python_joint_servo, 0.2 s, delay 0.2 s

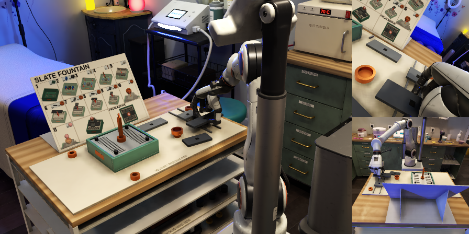R joints 43 9 106 26 54 -75, 550 -284 26, 0 13 -99, 100 -6 0, 27, tips 23 32 155, 24 99 156, 10 63 90, -14 59 80, -31 59 73. Torso joints 350. Base. Camera -448 727 740, 68 -59 -43, -67 -74 -5
arm.servo_j([0.751, 0.162, 1.849, 0.452, 0.934, -1.313])
arm.gripper.move(0.027)
arm.move_thumb(0.023, 0.032, 0.155)
arm.move_index(0.024, 0.099, 0.156)
arm.move_middle(0.010, 0.063, 0.090)
arm.move_ring(-0.014, 0.059, 0.080)
arm.move_little(-0.031, 0.059, 0.073)
torso.move(0.350)
base.move(0.000, 0.000, 0.000)

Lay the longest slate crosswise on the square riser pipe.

arm.servo_j([0.748, 0.147, 1.824, 0.415, 0.970, -1.287])
arm.gripper.move(0.013)
arm.move_thumb(0.025, 0.050, 0.149)
arm.move_index(0.026, 0.082, 0.150)
arm.move_middle(0.009, 0.064, 0.089)
arm.move_ring(-0.014, 0.061, 0.079)
arm.move_little(-0.030, 0.059, 0.073)
